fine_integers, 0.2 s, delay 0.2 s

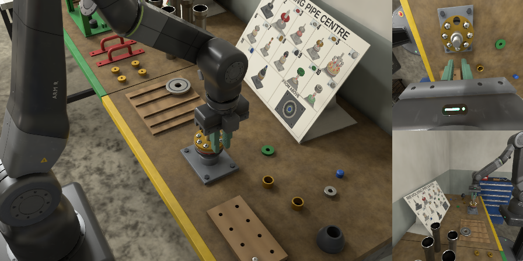R 479 -29 115, 0 0 -100, 100 1 0, 18. Base. Camera 114 -599 809, 34 64 -69, 87 -48 -2
47897,-2920,11466,-22083,-22326,-52,1843,0,0,0

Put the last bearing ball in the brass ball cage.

46768,-7995,11206,-22067,-22306,-48,2504,-6,5,1
